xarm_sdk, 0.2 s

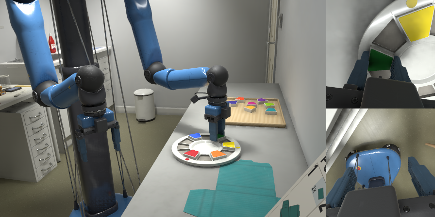R 439 -142 87, 0 0 -100, 0 -100 0, 94. L 487 287 28, 0 -1 -100, 27 -96 1, 40. Camera 1193 -393 474, -80 51 -32, 55 83 -6
right.set_servo_cartesian([438.5, -142.0, 87.4, -180.0, 0.0, -0.1])
right.set_gripper_position(850)
left.set_servo_cartesian([487.5, 286.9, 28.0, 179.6, -0.1, 15.4])
left.set_gripper_position(365)

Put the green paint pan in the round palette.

right.set_servo_cartesian([438.4, -142.0, 87.7, -180.0, 0.0, -0.1])
left.set_servo_cartesian([487.7, 286.8, 27.7, 180.1, 0.2, 15.4])
left.set_gripper_position(491)
